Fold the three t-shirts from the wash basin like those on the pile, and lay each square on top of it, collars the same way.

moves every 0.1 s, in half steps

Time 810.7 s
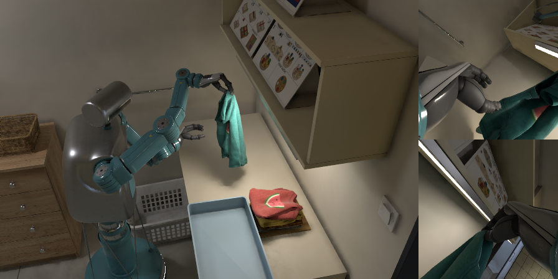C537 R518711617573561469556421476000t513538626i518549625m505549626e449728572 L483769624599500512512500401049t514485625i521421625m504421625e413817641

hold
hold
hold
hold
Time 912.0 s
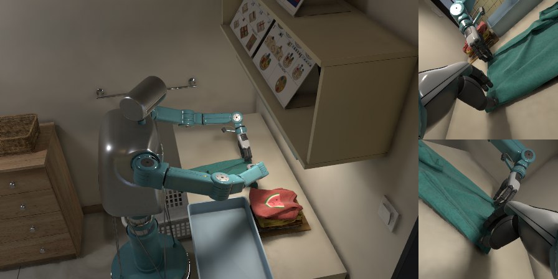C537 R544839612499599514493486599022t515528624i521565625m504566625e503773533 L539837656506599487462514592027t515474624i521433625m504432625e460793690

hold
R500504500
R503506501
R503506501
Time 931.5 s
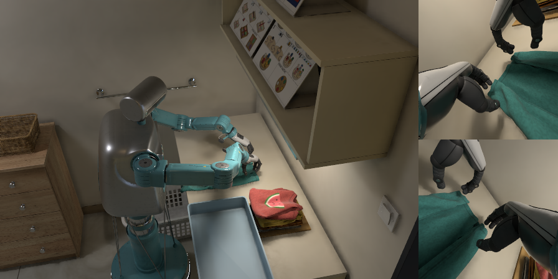C537 R544831620502600502586497552041t515519624i521575625m504575625e505762538 L537831654502600500401502512041t515481624i521425626m504425625e451803693

R510520509498512501500 L512522502501488502500
R507522506498508501500e497506520 L509520501501492502500
R506520504 L506520500501494502500
R504520505501504502500 L504520500501494502500
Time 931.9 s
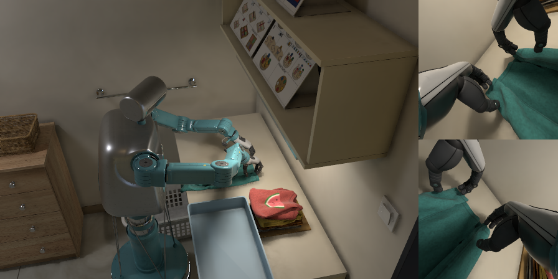C537 R546835622501600501589499546041t515519624i521575625m504575625e504764543 L539835654501600500400501505041t515481624i521425626m504425625e452803690

R506520504501506502500 L505522502
R504518505 L505520502500496500500
R503512503498502501500 L503514501
hold
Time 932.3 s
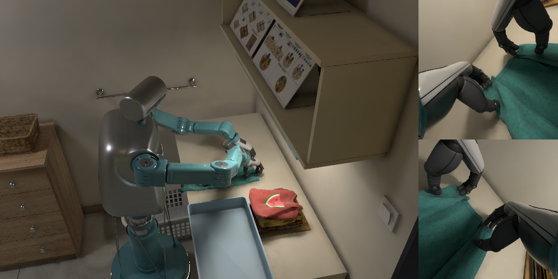C537 R546839623500600501590500543041t515519624i521575625m504575625e504766545 L540839654500600500400500502041t515481624i521425626m504425625e452805689

hold
hold
R497500497500502500500 L499498498
R494500496 L499498496499498503500
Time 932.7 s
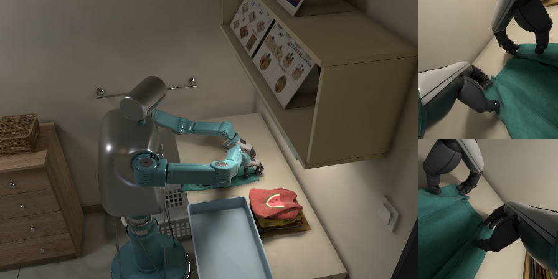C537 R546839622500600500591500542041t515519624i521575625m504575625e504766545 L539839654500600500400500502041t515481624i521425626m504425625e452805689

R493500494500504500500 L500498496
R493500494 L501498497500498500500
L499498498500498500500
hold
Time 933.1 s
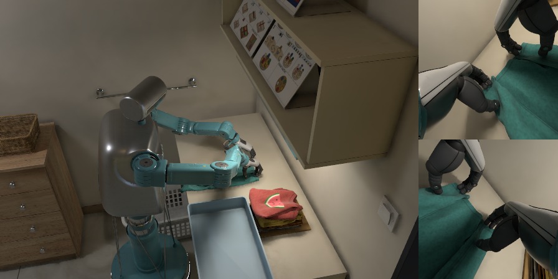C537 R545839621500600500591500541041t515519624i521575625m504575625e504766544 L539839653499600500400499500041t515481624i521425626m504425625e452805688

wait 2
R500502500 L500502500
R500504500 L500504500
R500506500 L500506500
R500506500 L500506500
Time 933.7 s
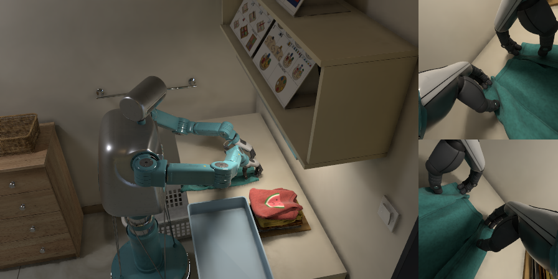C537 R545839621500600500591500541041t515519624i521575625m504575625e504767544 L539840653499600500400499500041t515481624i521425626m504425625e452805688

R500506500 L500506500
R500506500 L500506500
R500506500t500502500i500499500 L500506500t501497500i500503500m500501500
R497506499t501509499i499494499m500497500 L498506501t501490499i500508499m500504499
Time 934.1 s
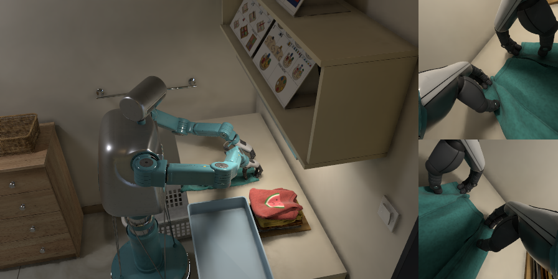C537 R545841621500600500591500541041t515519624i521574625m504575625e504768545 L539841653499600500400499500041t515481624i521425626m504425625e452805688

R497508499t501516497i499490498m500495499 L498508501t502482496i499513497m500507498
R500508500t502519495i499487497m500493498 Lt501482496i499513497m500507498
Rt501512497i500492499m500495499 L500506500t501491498i500507498m500505499
Rt500503500i500498500 Lt500500501i500501501m500502501
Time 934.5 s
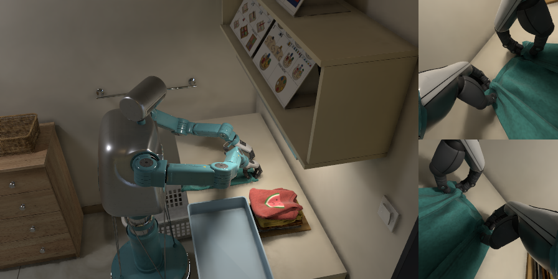C537 R545841621500600500591500541017t516534621i520564623m504570624e504768545 L539842653499600500400499500015t516465621i520437623m504432623e452805688

R499504498t499496502m500499501 L500504500t499504502
Rt499495502i500502501 Lt499505502i500498501
R500506500m500499501 L500506500m500501501
R500506500500502500500t500496501
Ri500502501 Lt500502501i500498501
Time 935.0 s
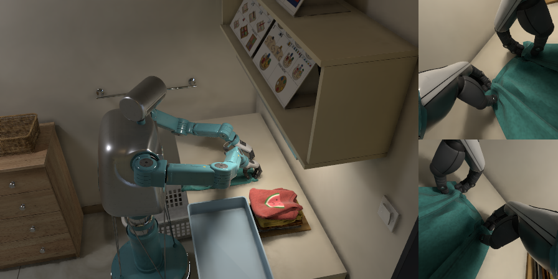C537 R545841622500600500591500541018t516533623i521564624m504568624e504768545 L539841653500600500400500500018t516468623i521437624m504433624e452805688

Rt500495501i501504501m500500501 L497508499t500504501i500496501m500499500
R499508498t500494501i501505501m500501501 Lt500506501i501494501m500498501
Rt500494501 L498506501t500506501m500497501
R499506498t499494501i500505501m500502501 Lt500506501i501494501
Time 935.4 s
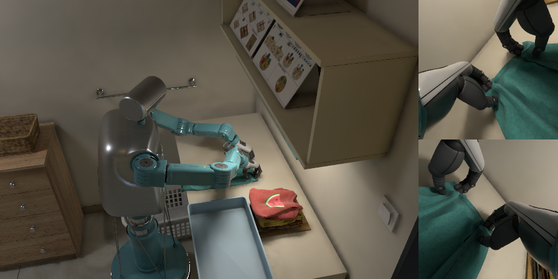C537 R545841622501600501592499540024t516528624i521566625m504568625e504768545 L539841653500600500400500500024t515472624i521434624m504432625e451806688

Rt499495501 Lt500505501i500495501m500498501
R499508498t500501500i499500500m500500501 Lt500498500i500498501m500500501
R499508498t501510498i500494499m500497499 L498508501t500490498i500503500m500502500
R499506498t501517495i500489497m500495498 L498506501t501484496i500508498m500504499
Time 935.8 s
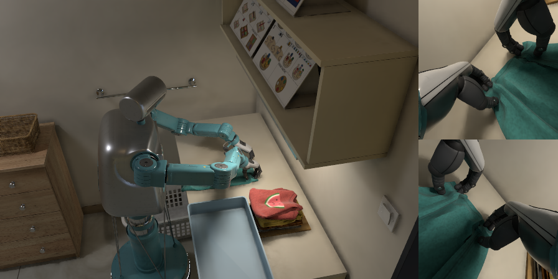C537 R545841621501600501592499540025t515528624i521567625m504568625e504768544 L539841653500600500400500500025t515472624i521433625m504432625e451806688

Rt502518495i500488497m500494498 Lt501483495i499510497m500505498
R497506499t501513496 L498506501t501486496i499509498m500505499
Ri500495499m500496500 L496506501i500507498m500504499
Rt501507498i500495499 Lt501493498m500504500
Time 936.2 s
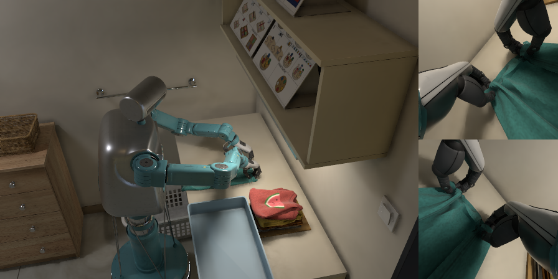C537 R545842621501600500592499540006t516540621i521559623m504563623e504769544 L539842653500600500400500500005t516459621i520440623m504437624e451806688

R499506498t501507498i500494498m500496500 Lt501493498i500506499
Lt500495498i500505499
Rt500505499i499495499 L498508501t500497500i500504500
Rt501508498i499493498m500496499 Lt500492497i499507498m500504499
Rt501509497i499492498 Lt500490497i499508498
R499508498t501510497i500491497m501496499 L496508501t500489496i499509497m500505499
Rm501496499
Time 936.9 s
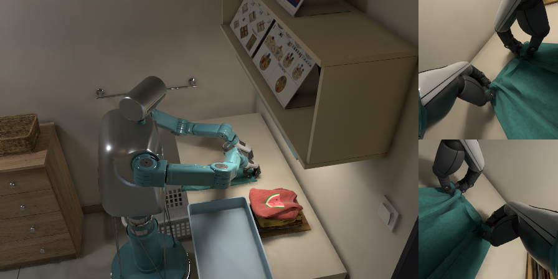C537 R544841621501600501592499540003t516541621i521559624m504560624e504769544 L538842653500600500400500500003t516459622i520441624m504439624e451806688

R497508499 L496508501t501489496
Rt501510496i499490497m500496499 L496508501
R497508499 Li500510497m500504499
R497506499 L496508501t501488496
Rt501511496m500495499 Lm500505499
Lt501488495m501505498
Lt501487495i500511496
R499508498t501512496i500489496 Lm501506498
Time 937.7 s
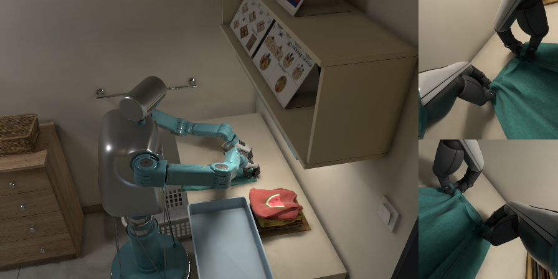C537 R544841621501600501592499540002t516541622i521559625m504559624e504768544 L538841653500600500400500500003t517458622i521441625m504441625e451806688

L498508501
Rm500495498
L498508501
Rt501512495i499488496
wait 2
R499494498499494498500 L496492500502502499500
R499480496501490497500 L493478499500504496500
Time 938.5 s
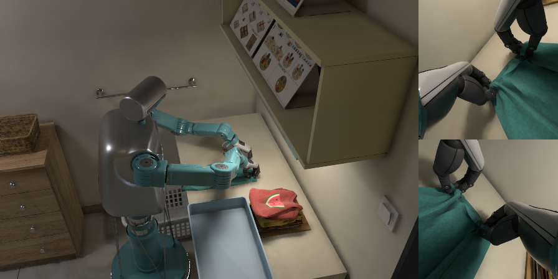C537 R544840621501600500590498543002t516541622i521558625m504558624e504768543 L537840653500600500400500501002t517459623i522441625m505441625e451806688

R499468496502490495500t501513495 L493468499500504494500
R499462496502490495500 L493464499500504494500
R495464498502494495500m500495498 L493464499501504493500
R492464497502498495500 L492466497500502494500
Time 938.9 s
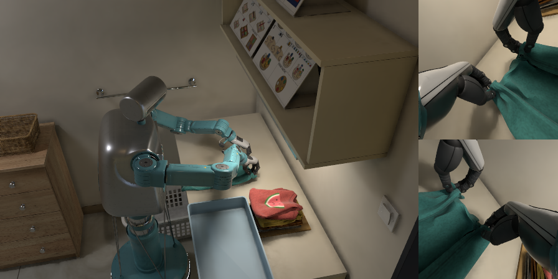C537 R543833620505600502588494547001t516541622i521558625m504557624e505765539 L536833653506600500400506504002t517458623i522441625m505442625e449805691

R488466496502500495500 L490466496500500494500
R487464494502500495500e502476484 L487466494500500494500
R487464494504500494500 L487468494500500494500
R486466497 L487468494500500496500
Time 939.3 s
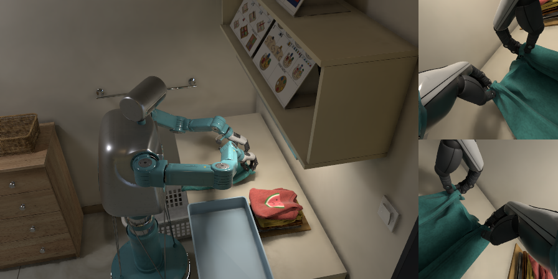C537 R541825619510599505588489547001t516541622i521558625m504557624e505760536 L534826652510599500401510503002t517458623i522441625m505442625e448805693

R486468497503500497500 L485466495500500496500
R483470496502500495500 L485466495500500494500
R483474494502500495500 L481470495500500494500
R480476493502500495500 L480474493500500494500
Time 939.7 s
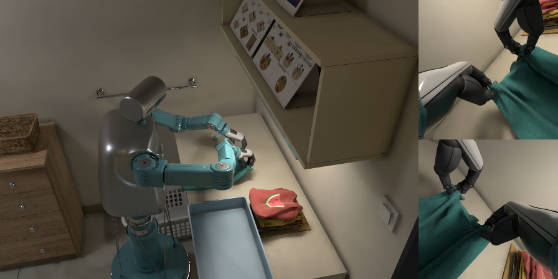C537 R537819618513599507587486547001t516541622i521558625m504557624e505758533 L530819651515599500401515504002t517458623i522441625m505442625e448805694

R477478492504500494500 L478476494500500494500
R475478493504500494500 L478478494500500494500
R475478493502500495500e498486490 L476478494500500496500
R475480493502500495500 L476478494500500496500
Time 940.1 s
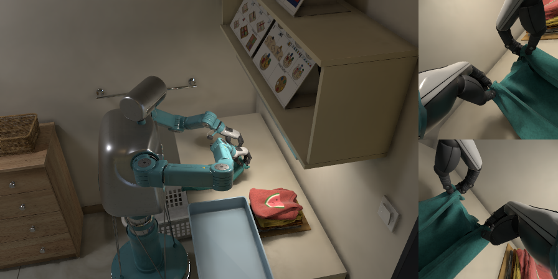C537 R533814617517598509586481546001t516541622i521558625m504557624e505756529 L526814649519598500402519503002t517458622i522441625m505442625e446805695

R476478494502500495500 L476478494500500494500
R475478493502500495500 L475482493500500494500
R476478494502500495500 L475480493500500494500
R476480494502500495500 L476478494500500494500
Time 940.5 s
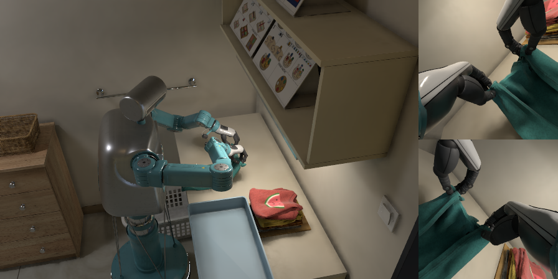C537 R528810616521597511586476546001t516541622i521558625m504557624e504754527 L521810648524597500403524503002t517458622i522441625m505441625e444805697

R478480494502500495500 L476476494500500494500
R478480494502500495500 L476478494
R487486494 L485486495499500498500
R495494498
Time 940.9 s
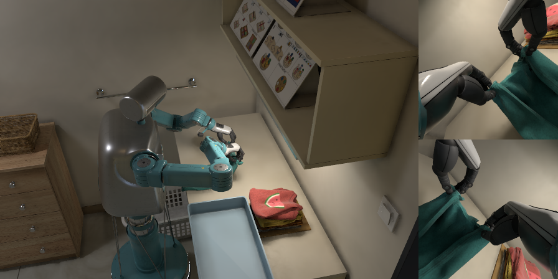C537 R524806615524596512585473546001t516541622i521558625m504557624e504753526 L517806647527596499404527503002t517458622i522441625m505441625e443805697

R500500500i499488496 L500500500
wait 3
Rt501514495i500488495
hold
B496500500
Ri500487495m501495498 B484500501
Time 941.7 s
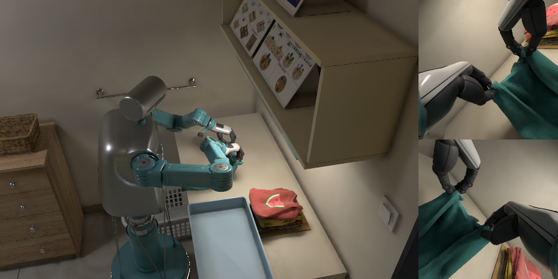C537 R524807615524596512585473546001t516542623i521558625m504557624e503753526 L517806647526596499404526503002t517458622i522441625m505441625e442805697

B468499502
B455499502
R495496498502500499500 L495496498501500497500 B448499502
B448499502
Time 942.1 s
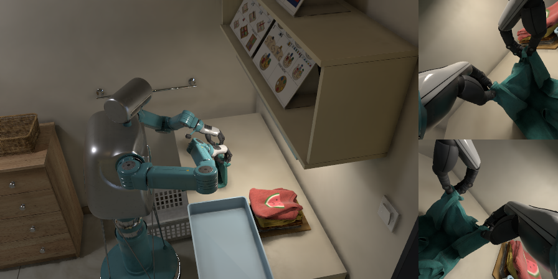C537 R509806612524596512585473546001t517541623i522558625m504557625e487753522 L502806644526596499404526503002t517458622i522441625m505441625e425805693

B455500502
B467500502
B483500501
hold
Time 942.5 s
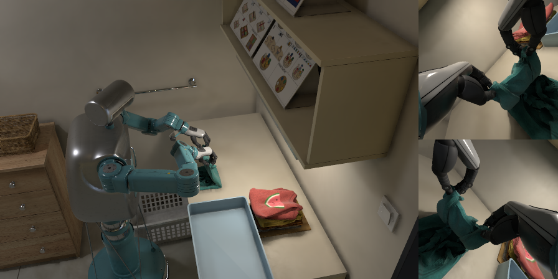C537 R491806608524596513584473546001t517541623i522558625m504557625e472753519 L483806641527596500404527502002t517458622i522441625m505441625e409805690

hold
hold
hold
hold
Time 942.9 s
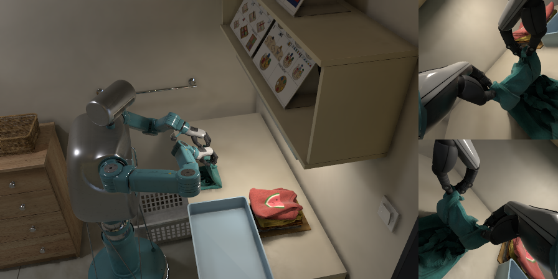C537 R492806609524596513584473546001t517541623i522558625m504557625e473753519 L484806641527596500404527502002t517458622i522441625m505441625e410805690

hold
hold
R490506497505500491500 L492506497501500491500
R482512492508500484500 L483512494499500481500
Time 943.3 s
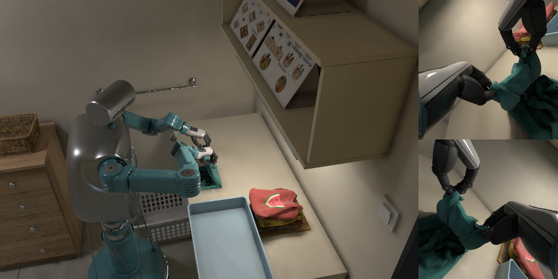C537 R491807609526596514584471546001t517541623i522558625m504557625e472754519 L484806641529596500404529502002t517458622i522441625m505441625e408806691

R478516489510502481500 L478516494499502477500
R479516491511502478500 L480516493499502477500
R479516491511500478500 L480516493499500477500
R479516491511500480500 L480514493500500478500i499512496
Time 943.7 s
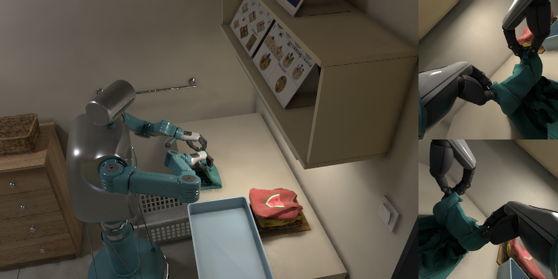C537 R488809607538590520579457543001t517542623i522558625m504557625e472761518 L481809640543590499410543503002t517458622i522441625m505441625e397811692

R479518491508502484500 L479516496500500483500
R480520493506500489500e499524507 L479518496498502486500
R481520495504500490500 L481520495499500487500t500487495
R481520495504500490500 L481520495500500489500
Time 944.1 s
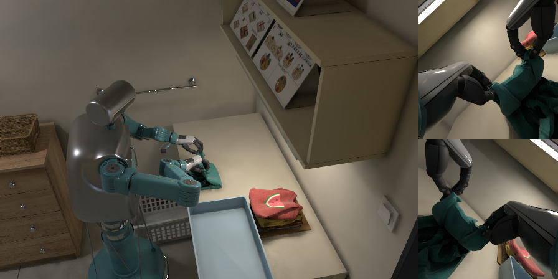C537 R484813605548584525574445540001t517542623i522558625m504557625e472767519 L476813638554584498416554503002t517458622i522441625m505441625e388815693

R479522496504500490500 L479520496500500489500
R479522496506500489500 L479522496499500487500
R479522496507500491500 L481522495499500487500
R478522494505500491500 L481522495500500489500
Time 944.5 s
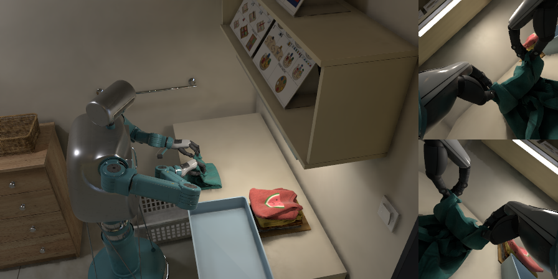C537 R480817605554579528570439537001t517542623i522558625m504557625e471773520 L473816637561580498420561502002t517458622i522441625m505441625e378817693

R478522494504500490500e494524511 L481522495500500489500
R479522496504500490500 L481524495499500487500
R481524497506500489500e486538503 L481526495499500487500
R481528495506500489500e480554493 L481528495499500487500
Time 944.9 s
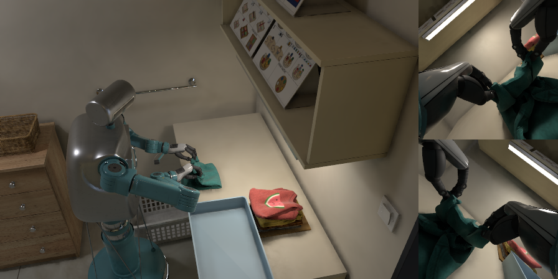C537 R475822604560573532565432535001t517542623i522558625m504557625e469780522 L468821636568573498427568502002t517458622i522441625m505441625e369818691

R483528494506500489500e476558488 L483528494499500487500
R483528496506500489500e473556487 L481528495501500487500e461504488
R483528496506500489500e469554487 L481528497501500487500
R483526494506500489500e469548487 L483526496500500489500
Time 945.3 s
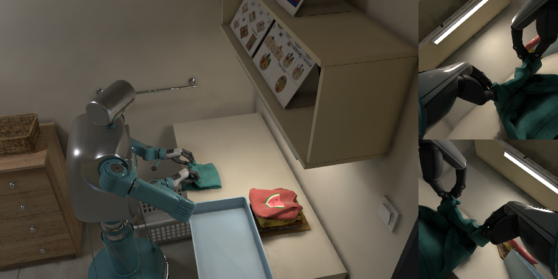C537 R472827603566567535559426531001t516542623i522558625m504557625e463792519 L465827635574567498433574502002t517458622i522441625m505441625e360819688

R488518496 L490518497500500494500
hold
hold
hold
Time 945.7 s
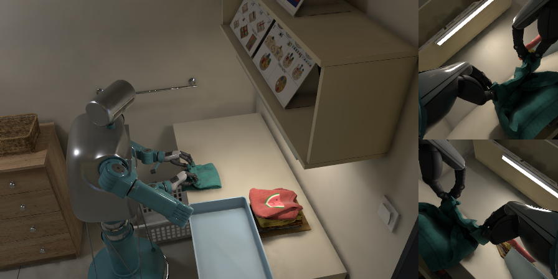C537 R470830602567564536557423530001t516542623i522558625m504557625e461795519 L464829635576565498435576502002t517458622i522441625m505441625e357819687

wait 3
R502500499
hold
R502500499
hold
hold
R497506499501500497500e491512495 L498506501499500496500
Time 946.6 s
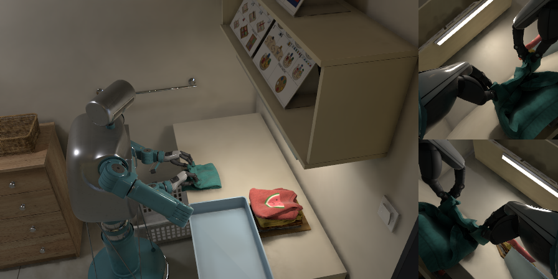C537 R471830602568564536557423530001t516542623i522558625m504557625e461795518 L464829635576564498436576502002t517458622i522441625m505441625e357819687

R495512498502500495500 L496514501498500494500
R492514497502500495500e484522492 L492518501500500494500
R493514499 L491518499500500496500
R493510499501500497500t500508497i499492497m500498499e483520490 L491512499t500493497i499508497m500503498
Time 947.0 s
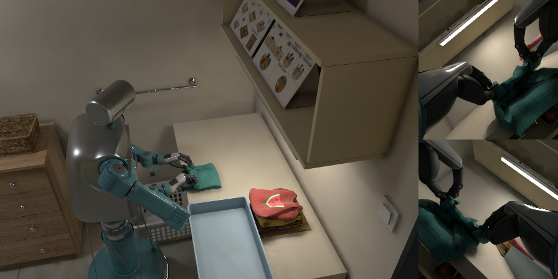C537 R469832602569562537555422529001t516542623i522558625m504557625e458799517 L462832635579562497438579502002t517458622i522441625m505441625e354819685

R493506499t499499500i499498499m500501500 L491506499t499502500i499503499m500500499
R488502496t499488501i499507500m500507500 L488502496t498512502i500495500m499494500
R483498496t499491502i499503501m500503501 L483500496t498510502i500497501m499497501
R480500497t499487502i500508501m500507501e487514494 L481500495t499513502i500492501m499494501
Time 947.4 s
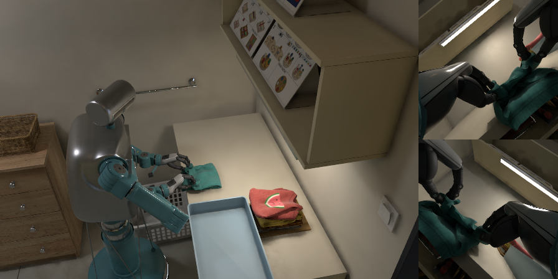C537 R467833601570561537554421529013t515534624i521562625m504562625e456801516 L460833634579561498439579502013t515466624i521438625m504438625e352819685

R480500497t500495500i500503500m500502500 L481500495t500505500i500497500m500498500
R481500495t500495500i500504500m500504500e481518490 L481498497t500504500i500497500m500497500
R483498496t500500499i500500499m500501500 L482498499t500500499
R490494497t500498500i500502500m500502500 L491494499t500501500m500498500
